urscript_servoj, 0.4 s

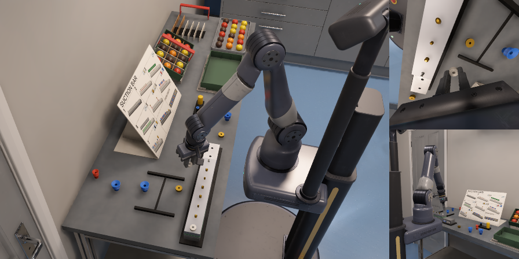R joints -26 28 113 -14 36 -96, 384 124 93, 11 -11 -99, 73 69 1, 20. Torso joints 554. Base. Camera 204 1053 1213, 13 -70 -71, -97 -22 5
servoj([-0.4572, 0.4922, 1.9726, -0.2471, 0.6344, -1.6751])
rq_move(209)
set_torso([0.554])
set_base([0.000, 0.000, 0.0000])

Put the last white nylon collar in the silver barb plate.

servoj([-0.4494, 0.3133, 2.2183, -0.2648, 0.5654, -1.7071])
rq_move(228)
